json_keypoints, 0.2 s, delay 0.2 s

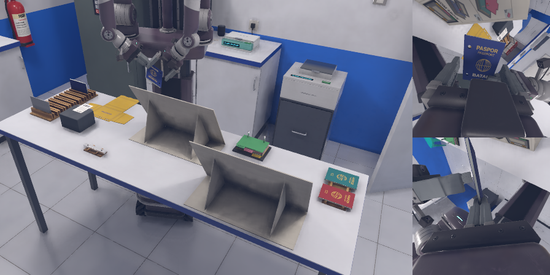R 230 -30 302, -18 72 -67, -6 -69 -72, 5. L 273 27 289, -6 -69 -73, 27 -71 65, 94. Base. Camera 1700 408 915, -82 -8 -56, -12 99 3
{"right": {"points": [251.6, -116.5, 382.4, 231.1, -21.5, 310.9, 229.7, -38.7, 292.9]}, "left": {"points": [280.2, 109.0, 375.7, 288.6, -13.8, 325.8, 258.3, 67.2, 251.5]}, "base": [0.0, 0.0, 0.000]}

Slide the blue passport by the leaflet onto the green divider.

{"right": {"points": [251.5, -116.6, 382.4, 230.9, -23.1, 309.2, 229.8, -37.1, 294.5]}, "left": {"points": [278.3, 97.1, 362.5, 286.6, -25.8, 312.6, 256.3, 55.2, 238.3]}}
